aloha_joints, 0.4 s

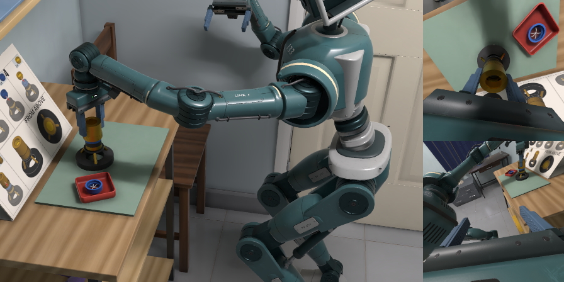R joints 47 31 -8 119 -69 92 -14, 362 -96 223, -8 92 -38, 99 4 -11, 110. L joints 99 45 -83 52 -93 104 165, 571 416 116, 0 0 -100, 39 92 0, 50. Torso joints 258. Base. Camera -174 1726 1090, 25 -79 -56, -95 -31 2
[1.724, 0.785, -1.449, 0.914, -1.623, 1.820, 2.872, 0.45, 0.819, 0.541, -0.144, 2.074, -1.204, 1.603, -0.252, 1.00, 0.258, 0.000, 0.000, 0.000]

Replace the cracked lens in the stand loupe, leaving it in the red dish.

[1.718, 0.785, -1.449, 0.914, -1.624, 1.814, 2.871, 0.36, 0.819, 0.541, -0.144, 2.074, -1.204, 1.603, -0.252, 1.00, 0.258, 0.000, 0.000, 0.000]
